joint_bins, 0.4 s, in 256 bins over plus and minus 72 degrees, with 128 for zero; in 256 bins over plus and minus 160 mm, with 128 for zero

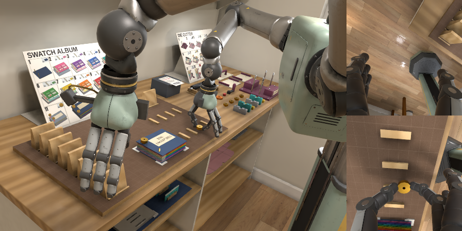R joints 101 57 -123 136 -68 -13 3, 342 -260 52, 0 0 -100, -95 32 0, 19, tips 0 -20 145, 23 80 144, 0 17 146, -23 83 143. L joints -25 141 13 107 -54 36 -134, 494 402 269, 0 0 -100, 0 -100 0, 126, tips 0 76 145, 23 -74 147, 0 -74 147, -23 -74 147. Torso joints 731. Base. Camera 355 875 610, 8 -90 -43, -98 -15 14

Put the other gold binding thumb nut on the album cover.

131 101 136 119 129 140 76 9 128 127 128 128 128 128 128 130 129 128 126 129 128 128 128 128 128 128 128 255 128 128 128 128 128 128 128 128 128 128 128 128 129 128 128 128
